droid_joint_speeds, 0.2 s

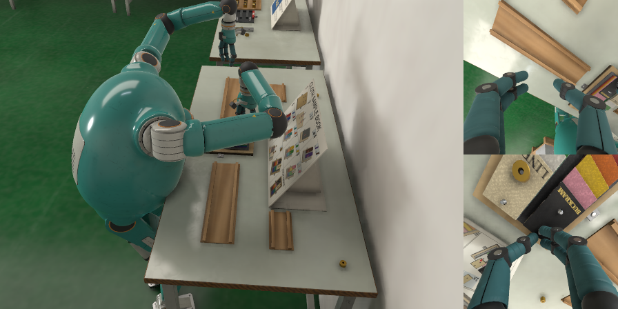R joints 105 25 -68 93 86 -95 -23, 425 75 910, 0 1 -100, -38 92 1, 1, tips 0 -13 145, 12 6 147, -12 6 147. L joints 80 89 -35 102 -79 109 -46, 450 380 1042, -1 0 -100, 13 -99 0, 40, tips 0 29 145, 12 -28 146, -12 -28 146. Torso joints 430. Base. Camera -58 -1113 1813, 26 72 -64, 94 -33 1

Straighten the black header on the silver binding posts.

[0.00, 0.00, 0.00, -0.01, 0.01, 0.00, -0.44, 1.00, 0.000, 0.023, -0.009, 0.000, -0.020, -0.008, 0.000, -0.022, -0.008, 0.00, 0.00, 0.00, 0.00, 0.00, 0.00, 0.00, 0.69, 0.000, 0.000, 0.000, 0.000, 0.000, 0.000, 0.000, 0.000, 0.000, 0.000, 0.000, 0.000, 0.00]
